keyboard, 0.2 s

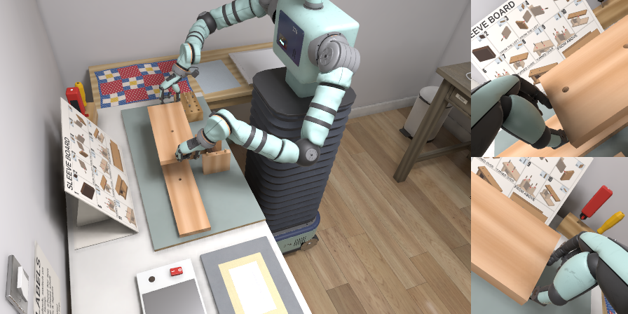R -210 866 1158, 8 97 -24, -95 1 -30, 24, tips 12 14 105, 13 64 105, 5 36 62. L -116 867 863, -8 97 24, 95 0 31, 23, tips 12 -14 105, 13 -65 105, 5 -36 62. Base. Camera 1867, 3 70 71, 100 -5 0

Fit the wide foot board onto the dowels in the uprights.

R> d5 w2 x15 index 0 -1 1 L> d5 w1 x15 thumb -1 -1 0
